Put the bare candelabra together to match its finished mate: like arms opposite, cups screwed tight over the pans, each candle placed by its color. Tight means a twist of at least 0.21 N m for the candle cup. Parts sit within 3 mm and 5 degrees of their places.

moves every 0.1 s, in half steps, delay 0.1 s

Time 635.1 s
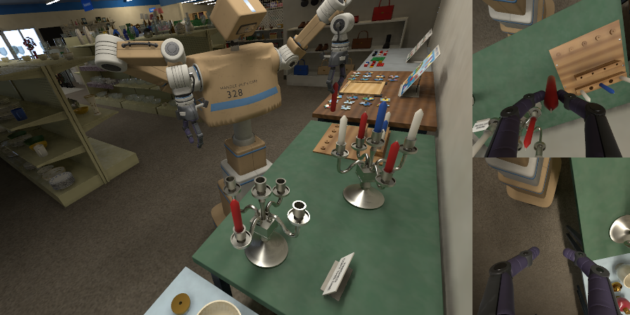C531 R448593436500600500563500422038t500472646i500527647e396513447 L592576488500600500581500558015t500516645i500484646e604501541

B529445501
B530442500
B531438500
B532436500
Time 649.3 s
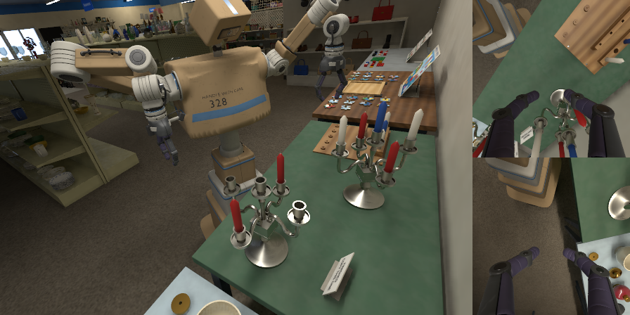C531 R433593412500600500563500422038t500472646i500527647e381513423 L581576467500600500599500513040t500529646i500472647e588499522

L582536526499530499500i500499500
L586538527499532499500
L588538526499532499500
L588536526500532497500
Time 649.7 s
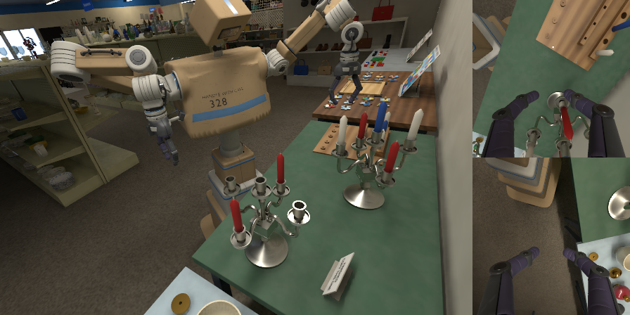C531 R433593412500600500563500422038t500472646i500527647e381513423 L598584472499600500600501493040t500529646i500472647e594504527

L589538528500532497500
L585536526500532497500
L588538526500532497500
L588540526500532497500
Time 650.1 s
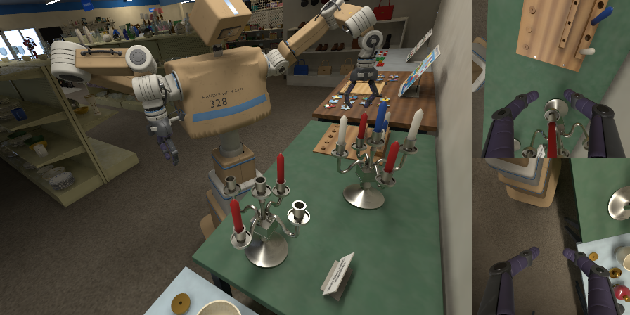C531 R433593412500600500563500422038t500472646i500527647e381513423 L616592477499600500596501471041t500529646i500472647e600511528

L585540526500532497500
L581540524500528497500
L577542520500524497500
L570552515499516499500
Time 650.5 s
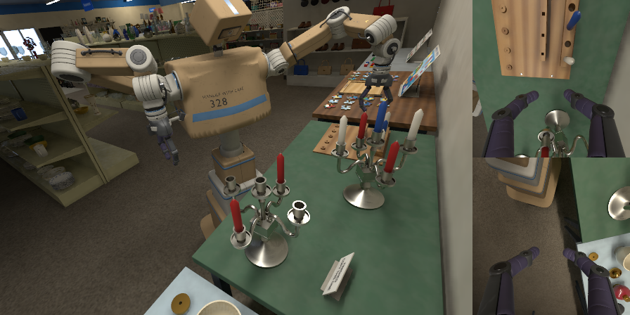C531 R433593412500600500563500422038t500472646i500527647e381513423 L634601482499600500587501450041t500529646i500472647e605520527

L562560509
L550566501499502496500e511560464
L540568499e509564465
L521566500e509562474
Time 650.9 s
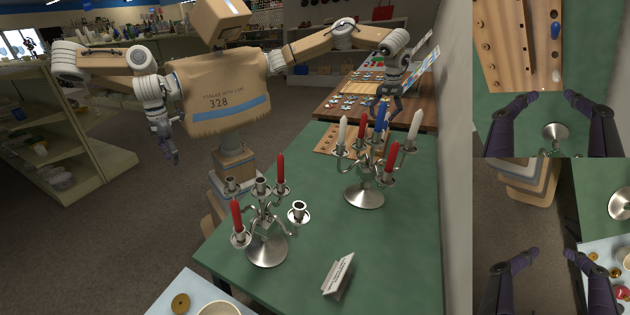C531 R433593412500600500563500422038t500472646i500527647e381513423 L647614484499600500583501444041t500529646i500472647e607531520

L508562500499500499500t500498500i500502500e508554485
L501558501t500499500i500501500e506544492
L499548501t500498500e503538495
L497534500i500501500
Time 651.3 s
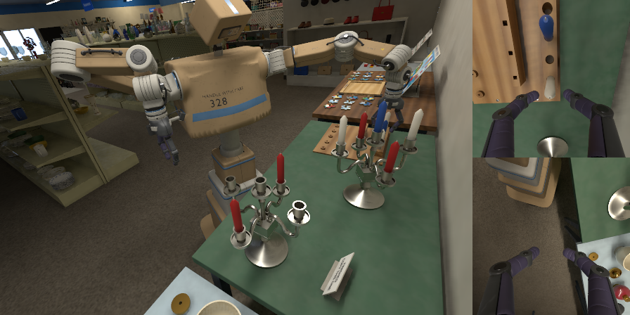C531 R433593412500600500563500422038t500472646i500527647e381513423 L651627484500600501583501444039t500528646i500472647e609542517

L497526503
L496514501
L496508501i500501500
hold
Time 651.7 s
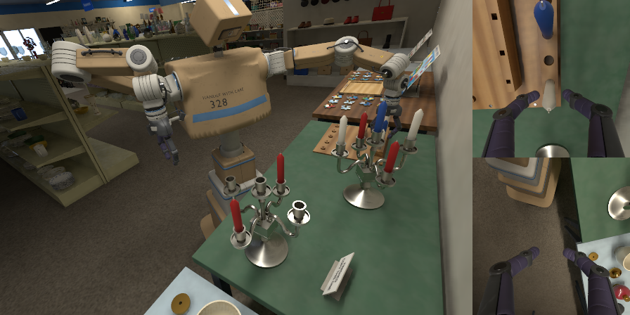C531 R433593412500600500563500422038t500472646i500527647e381514423 L651634484500600500583500444037t500527646i500473647e610546517

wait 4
L496496501
hold
L496494501
hold
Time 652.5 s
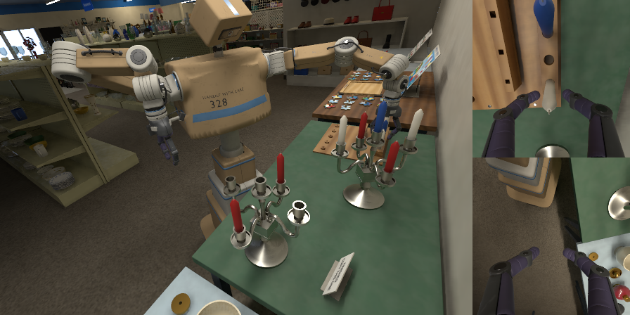C531 R433593412500600500563500422038t500472646i500527647e381514423 L650634484500600500583500444036t500527646i500474647e610546517

hold
L494498503t500496500i500504500
L491498502t500495499i500505499
Lt500497500i500503500
Lt500495499i500506499
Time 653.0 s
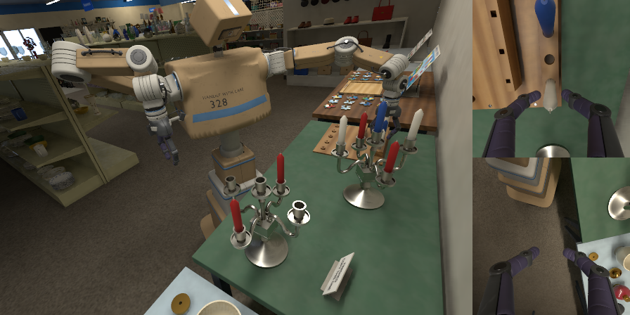C531 R433593412500600500563500422038t500472646i500527647e381514423 L650634484500600500583500444031t500524646i500476646e610546518

Lt500501500i500500501
Lt500501500
Lt500496500i500504500
L497496503t500496500i500505500
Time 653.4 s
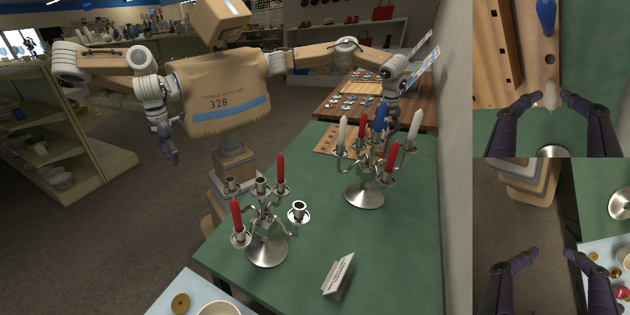C531 R433593412500600500563500422038t500472646i500527647e381514423 L650634484500600500583500444028t500523646i500478647e610546518

Lt500495500
Lt500496500i500505500
Lt500495500i500505500
Lt500498499i500504498
Lt500494497i500511495
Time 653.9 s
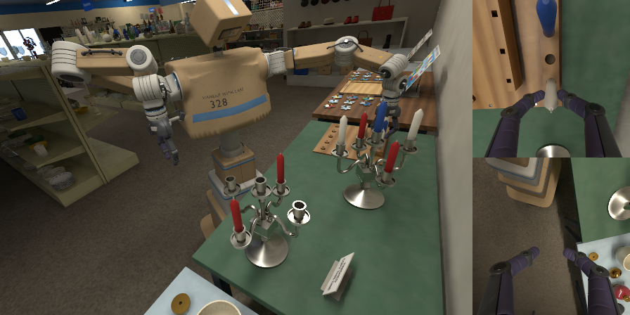C531 R433593412500600500563500422038t500472646i500527647e381513423 L650634484500600500583500444017t500517646i500483647e610546518

Lt500490495i500517492
Lt500488495i500517493
hold
hold
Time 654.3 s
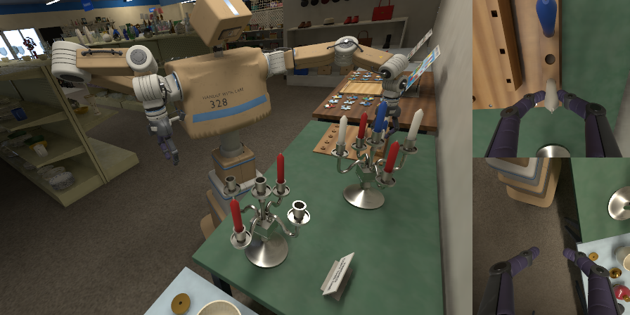C531 R433593412500600500563500422038t500472646i500527647e381514423 L650634484500600500583500444015t500516645i500485646e610546518

L497494503
L497490503
L496484501
L496480501
L496472501
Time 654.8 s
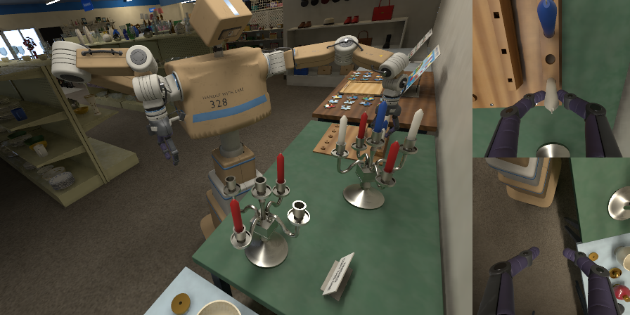C531 R433593412500600500563500422038t500472646i500527647e381514423 L650633484500600500583500444015t500516645i500485646e610545518

L499464501
L499462501
L497468500
L497478503
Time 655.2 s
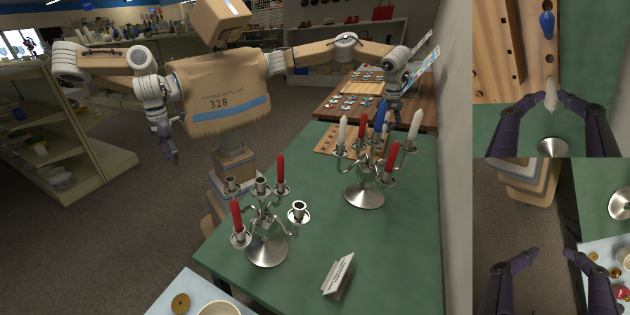C531 R433593412500600500563500422038t500472646i500527647e381513423 L650626484500600500583500444015t500516645i500485646e610542518

L497484503
hold
hold
hold
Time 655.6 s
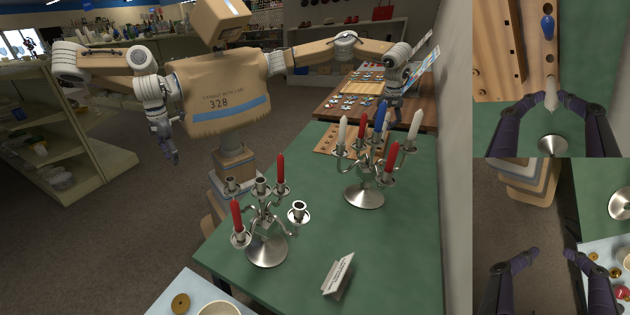C531 R433593412500600500563500422038t500472646i500527647e381513423 L650624484500600500583500444015t500516645i500485646e609541518

R497494503e503504489 L496492501e500498494
R497480503e501512477 L496478501e500492494
R499464501e503498479 L496462501e499480493
R497450500e503474492 L497448503e498472491
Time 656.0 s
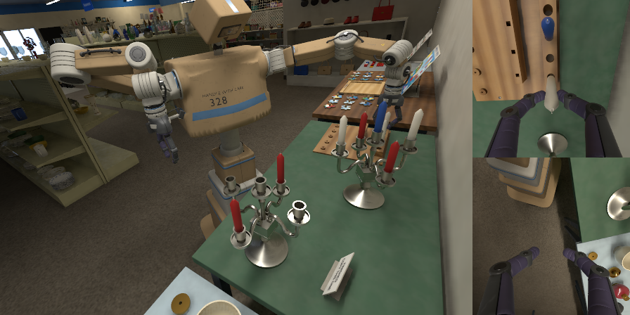C531 R433591413500600500563500422038t500472646i500527647e380514421 L650622484500600500583500444015t500516645i500485646e609540518

R497450503e504460499 L497448503e496468490
R497456503e504460499 L496454504e498470489
R499460501e506460497 L496460501e498472489
R499460501e506460497 L496460501e496472487
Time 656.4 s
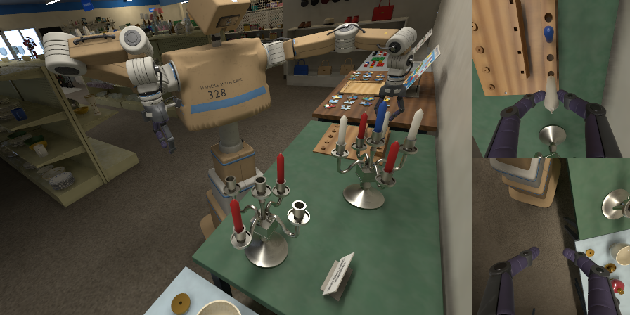C531 R433581413500600500563500422038t500472646i500527647e380508421 L650612484500600500583500444015t500516645i500485646e609533518

R499464501e504462496 L496464501e496472487
Re503474495 L496478504e498482491
hold
hold
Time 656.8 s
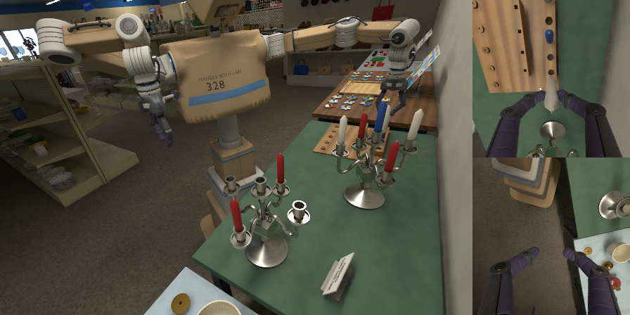C531 R433576412500600500563500422038t500472646i500527647e380501420 L650607484500600500583500444015t500516645i500485646e609527517

hold
hold
R497496503 L491488505
L482480510
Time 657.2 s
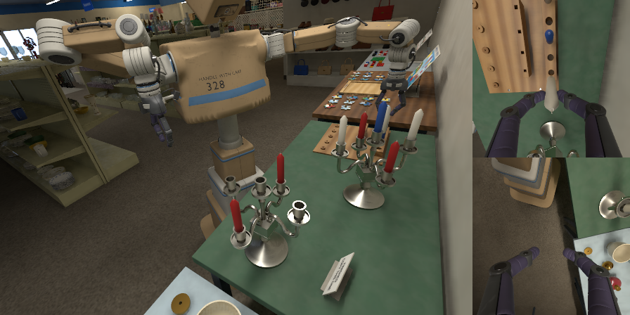C531 R433576412500600500563500422038t500472646i500527647e380501420 L650607484500600500583500444015t500516645i500485646e609528517

L469468520
L458458525500498500500
L445450525499490501500
L437450519499482501500
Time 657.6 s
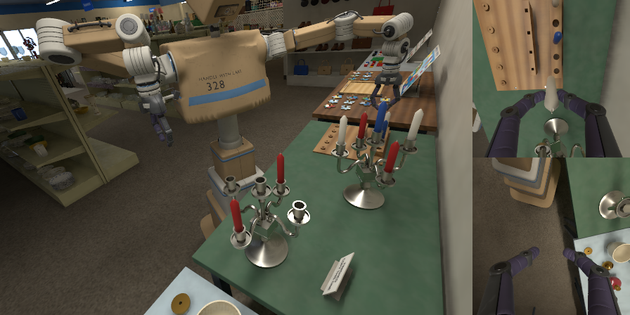C531 R433576413500600500563500422038t500472646i500527647e380501420 L642599488501600500584499446015t500516645i500485646e611521531

L431456510501472501500
L432460502501466501500
L434460498501464501500
L434460498500464503500
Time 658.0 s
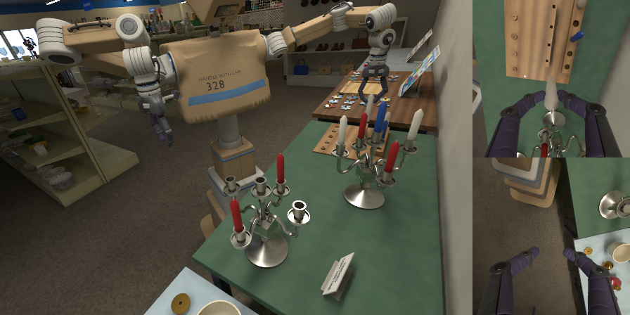C531 R433576413500600500563500422038t500472646i500527647e381500420 L630592489501600499593499463015t500516645i500485646e610515537

L434460498500464503500
L433460501500464503500
L435460499501464501500
L435460496501462501500
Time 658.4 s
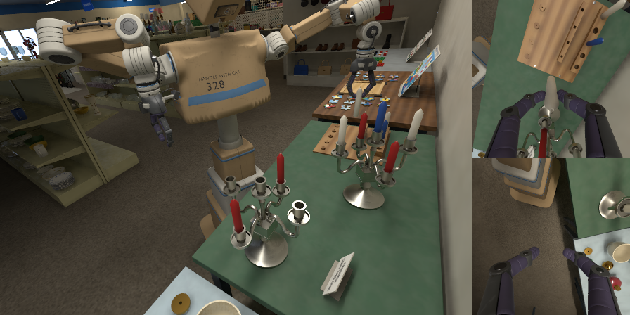C531 R433576413500600500563500422038t500472646i500527647e381500420 L615583489501600499600499491015t500516645i500485646e607507541

L435460496500462503500
L434460498500462503500
L434460498500464503500
L435460499501466501500
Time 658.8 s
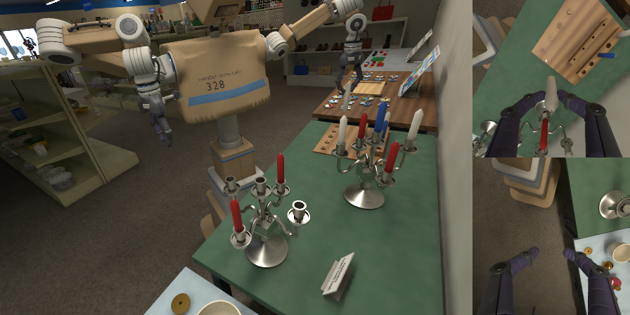C531 R433576412500600500563500422038t500472646i500527647e381500420 L604577488501600499599499514015t500516645i500485646e605502541

L445466498501470501500
L453472499500474503500
R499498501 L469480498500482503500
L480486499499490501500e492484494
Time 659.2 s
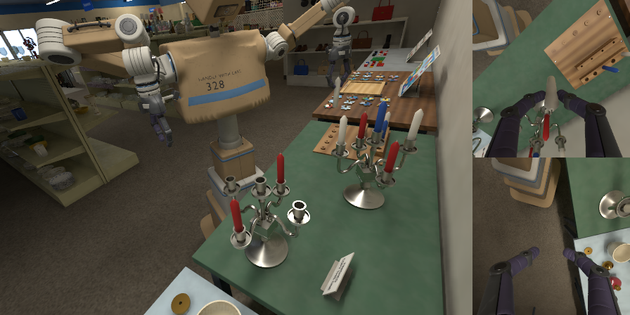C531 R433576412500600500563500422038t500472646i500527647e381500420 L593571488500600499594500534015t500516645i500485646e603497540

L490492501500496500500
hold
hold
hold
hold
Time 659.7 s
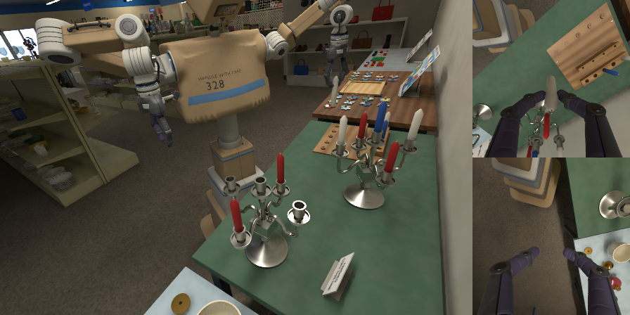C531 R433576412500600500563500422038t500472646i500527647e381500420 L592570488501600499593500537015t500516645i500485646e602495540

hold
L499498501
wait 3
B501498500
B505492498
B510482496
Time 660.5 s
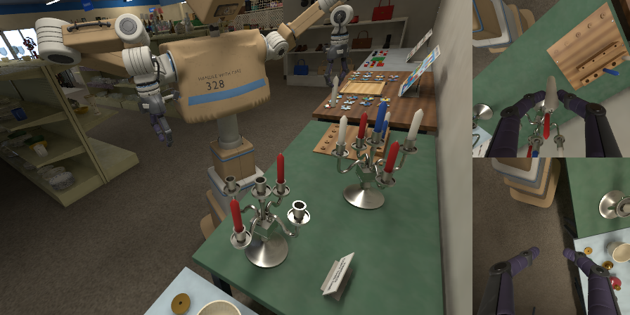C531 R433576412500600500563500422038t500472646i500527647e380500420 L592570487500600499593500537015t500516645i500485646e601495540

B515472495
L493496495 B520462493
L493496498500500500500 B524455491
B527449490
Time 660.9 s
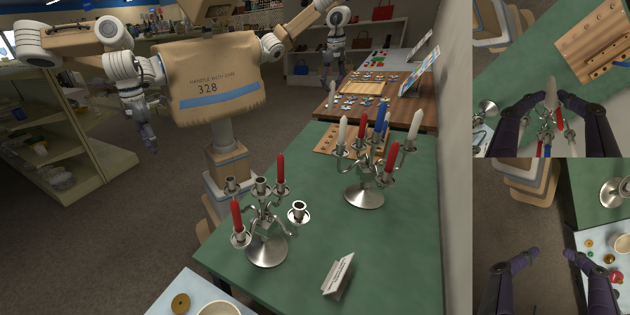C531 R422576401500600500562500421038t500472646i500527647e372501411 L583570473500600499594500535015t500516645i500485646e595495527

B530443490
B531440489
B532439488
B533438488
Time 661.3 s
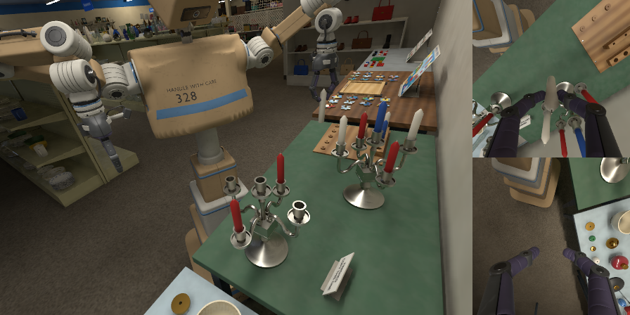C531 R403576381500600500559500419038t500472646i500527647e354500394 L566570448500600499595500532015t500516645i500485646e580495504

B532439489
B530443489
B527448490
B524455491
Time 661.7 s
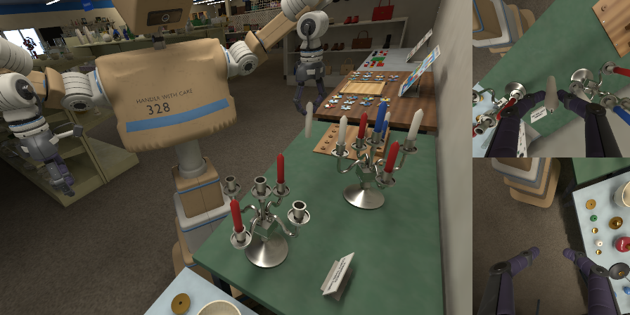C531 R382576361500600500557500418038t500472646i500527647e333500375 L547570423500600500596500529015t500516645i500485646e563495478

B520463493
B515473495
B509482497
B504491498
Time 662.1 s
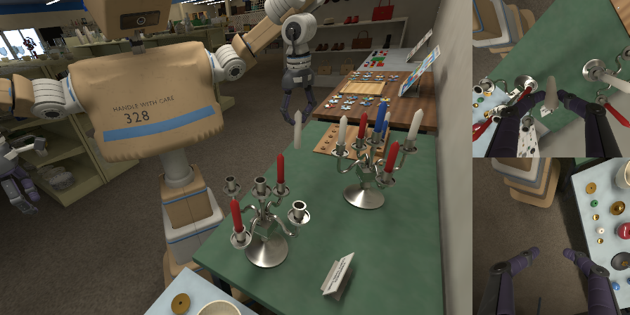C531 R370576349500600500555500416038t500472646i500527647e320500363 L536570408500600499596500527015t500516645i500485646e552496461

hold
hold
L501498501
hold
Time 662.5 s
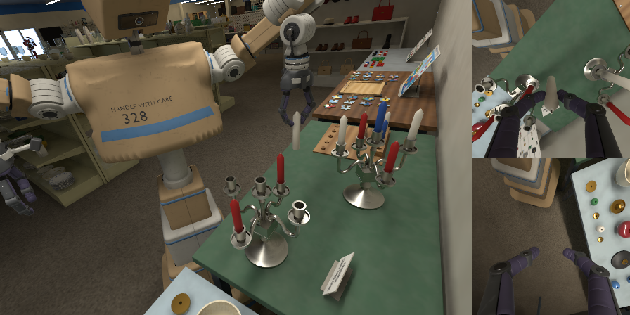C531 R369576349500600500555500416038t500472646i500527647e318500362 L535570408500600499596500527015t500516645i500485646e550496459

hold
hold
hold
L502496496500496500500
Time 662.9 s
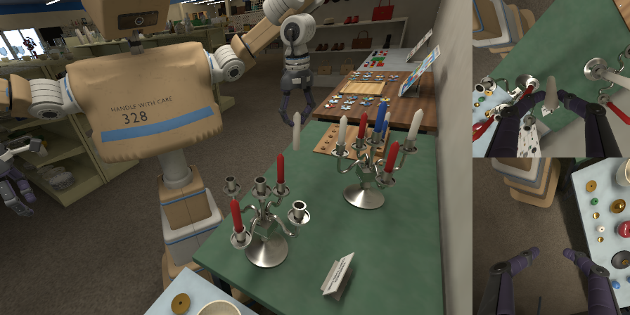C531 R369576349500600500555500416038t500472646i500527647e318500362 L535570408500600499596500527015t500516645i500485646e550496459

L504496483500492500500
L506496465500484500500
L510494451500478500500e480480456
L513492437500470500500e472472447
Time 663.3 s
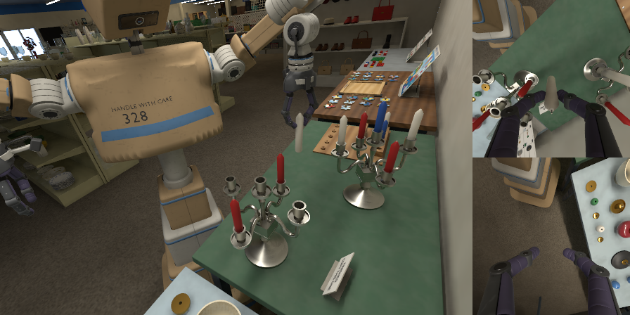C531 R370576349500600500555500416038t500472646i500527647e318500362 L537570401500600500593500537015t500516645i500485646e548493453

L515490430499466499500e469478439
L508492428499466499500e470490433
L501494429499470499500e470496430
L487494428497474500500i500515494e467498430
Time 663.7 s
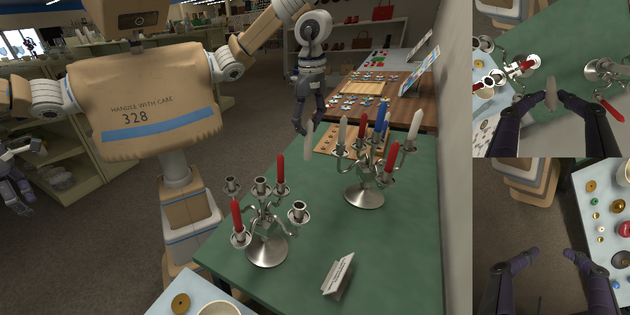C531 R369576349500600500555500416038t500472646i500527647e318500362 L539569388500600500583500555015t500516645i500485646e543490443

L474496429497476500500
L470498433499478499500
L467498433499480499500
L467498433497480500500
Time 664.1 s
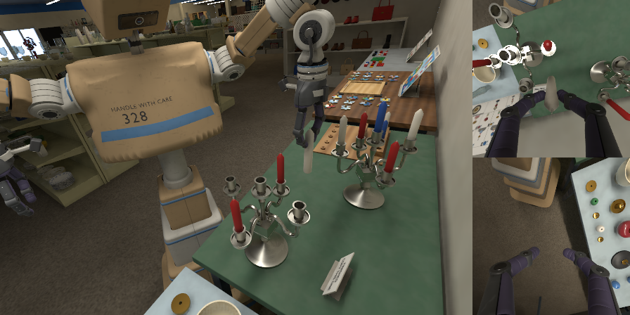C531 R369576349500600500555500416038t500472646i500527647e318500362 L534568373500600500573499568015t500516645i500485646e536490429

L467496433497480500500
L470496436497480500500
L469498439499480501500
L473506449500484500500
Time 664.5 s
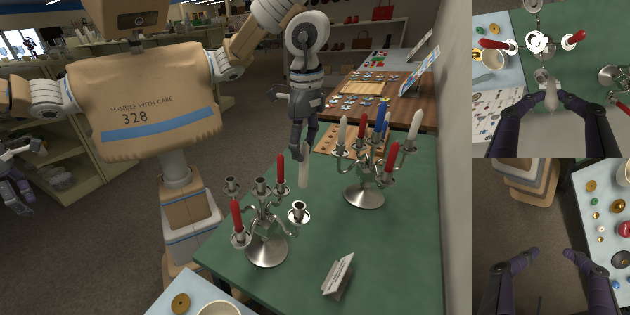C531 R369576349500600500555500416038t500472646i500527647e318500362 L528568359500600500562500578015t500516645i500485646e525493416

L481512464499490499500
L490518482497494500500
L497520497
L501516504
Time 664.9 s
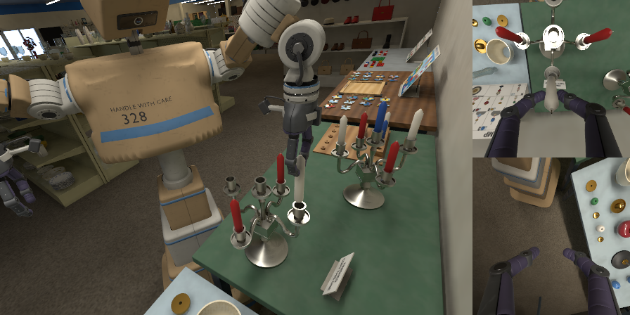C531 R369576349500600500555500416038t500472646i500527647e318500362 L524571351500600500556500583015t500516645i500485646e517497407

L503510506
hold
hold
hold
hold
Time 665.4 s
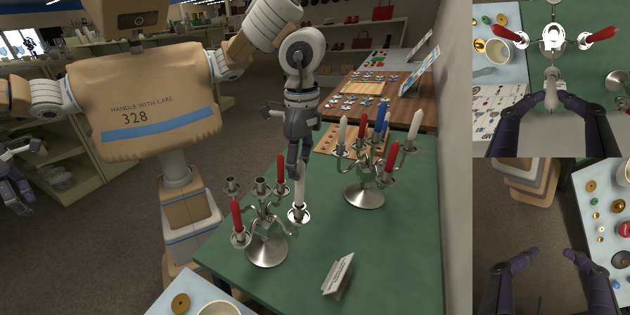C531 R369576349500600500555500416038t500472646i500527647e318500362 L524574351500600499556501583015t500516645i500485646e519498407

hold
hold
L501498507
hold
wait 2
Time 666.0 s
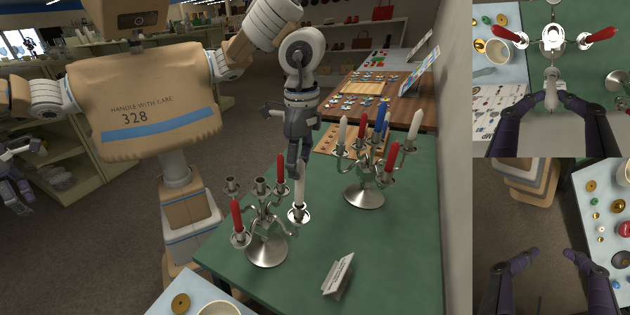C531 R369576349500600500555500416038t500472646i500527647e318500362 L524573352500600499557501582015t500516645i500485646e519498408

L501500504
L503502506
L504504507
L504504507
L503504506
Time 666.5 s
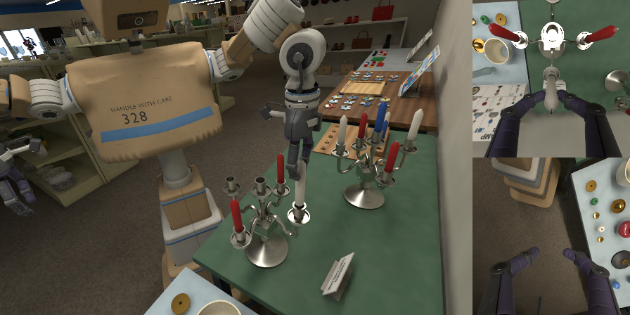C531 R369576349500600500555500416038t500472646i500527647e318500362 L525574352500600499556501583015t500516645i500485646e520498408

L500504506
L498506504
L498506504
L501506504
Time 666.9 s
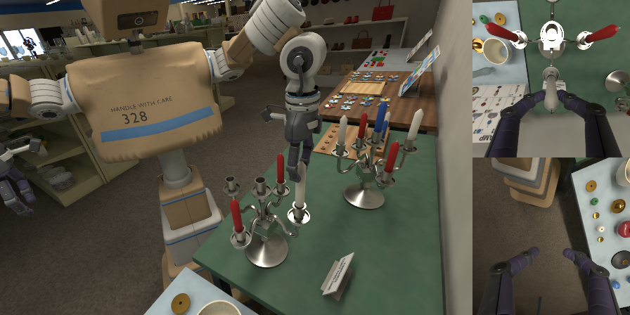C531 R369576349500600500555500416038t500472646i500527647e318500362 L525576352500600499556501583015t500516645i500485646e521499408

L501506504
L501506504
L500506506
L500506506
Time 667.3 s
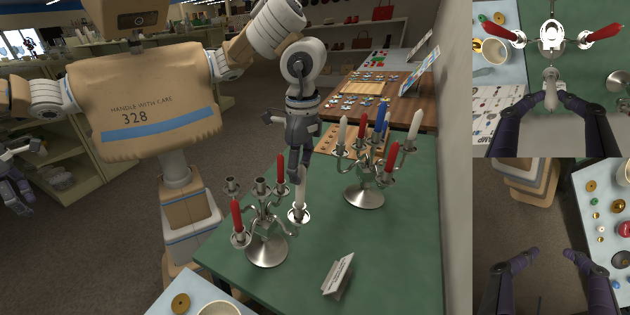C531 R369576349500600500555500416038t500472646i500527647e318500362 L525577352500600499557501582015t500516645i500485646e522500408

L500506503
L500508503
L501508504
L500508506
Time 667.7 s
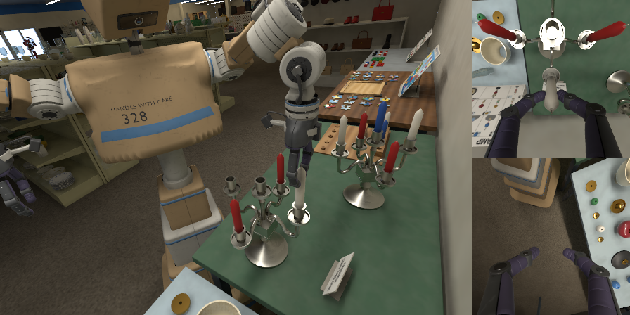C531 R369576349500600500555500416038t500472646i500527647e318500362 L525579352500600499556501583015t500516645i500485646e522501408

L500506506
L501506504
L500506503
L500506503
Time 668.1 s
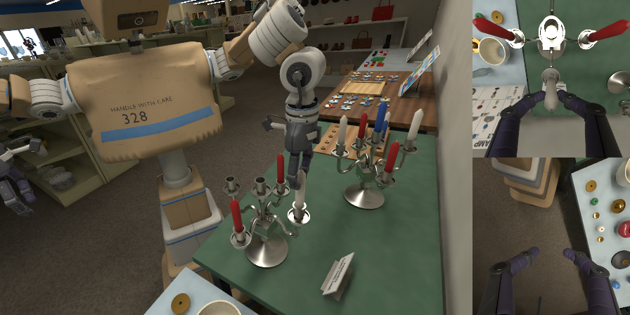C531 R369576349500600500555500416038t500472646i500527647e318500362 L525581352500600499556501583015t500516645i500485646e523502408

L500504503
L501502504
hold
L498500504
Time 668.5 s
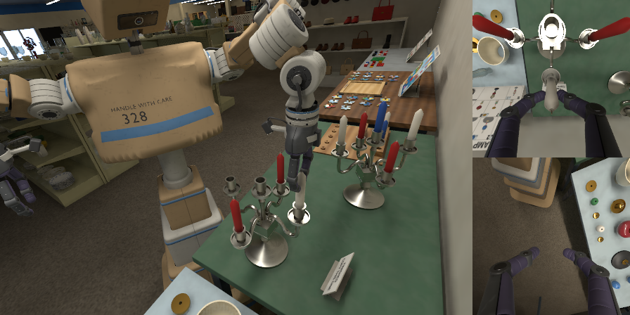C531 R369576349500600500555500416038t500472646i500527647e318500362 L525582352500600499557501582015t500516645i500485646e524503407

L500502503
hold
L501498504
hold
hold
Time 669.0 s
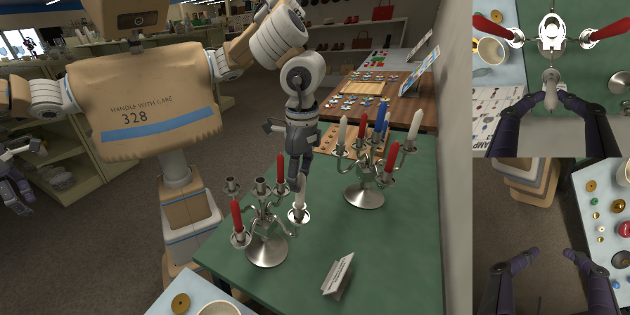C531 R369576349500600500555500416038t500472646i500527647e318500362 L525582352500600499557501583015t500516645i500485646e524503407

L498498504
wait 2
Lt500491497i500511497
Lt500497499i500504499
Lt500501500i500499500
